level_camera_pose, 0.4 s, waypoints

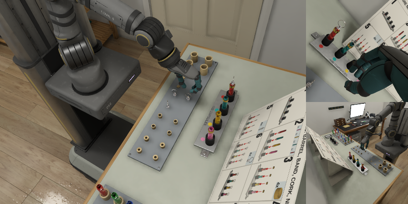R 34 658 526, 0 100 -1, 88 0 -48, 16, tips 13 24 104, 20 52 105, 5 52 104. Base. Camera 1636, -9 80 59, 99 12 0
R509665381500600499588500452016t500500500i500500500m500500500 B500500500

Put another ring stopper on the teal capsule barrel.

R491676385500600500600500494011t500507498i500498500m500499500
